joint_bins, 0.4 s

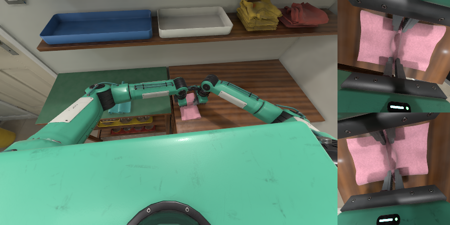R joints 32 46 -53 106 58 -81 -46, 505 -232 795, 3 17 -98, 100 4 4, 8. L joints 61 3 -93 82 61 -72 -6, 501 -144 795, 4 -17 -98, -100 -4 -3, 8. Torso joints 696. Base. Camera 118 -9 1466, 44 -5 -90, -11 -99 0

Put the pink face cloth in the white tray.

135 139 137 156 128 120 140 10 143 132 134 156 120 110 147 13 128 128 128 128
